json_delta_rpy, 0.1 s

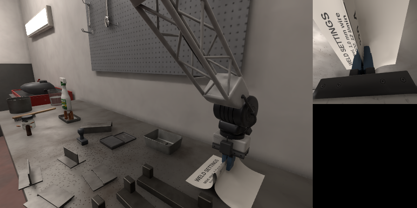R 751 -191 953, 0 0 -100, -3 -100 0, 2. Camera 266 -312 1266, 72 65 -24, 67 -74 0

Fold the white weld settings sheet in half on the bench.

{"arm": {"position": {"x": 0.0, "y": 0.0, "z": 14.1}, "grip": 0.00}}
